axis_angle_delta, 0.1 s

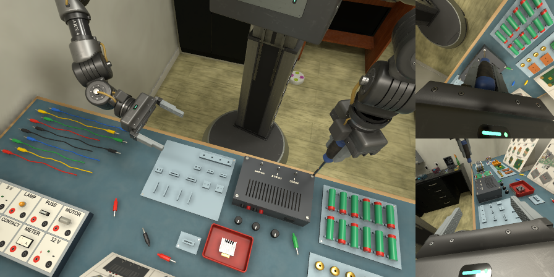R 512 -85 168, -11 96 -25, 99 12 0, 110. L 397 317 224, 0 1 -100, 78 63 0, 29. Base. Camera 777 200 719, -45 -28 -85, -50 86 -2

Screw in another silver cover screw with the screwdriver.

right position: 0.0 0.0 0.0
left position: 0.0 0.0 0.0; rotation: 0.00 0.00 1.00 6.0; gripper: 0.0
base: 0.0 0.0 0.0
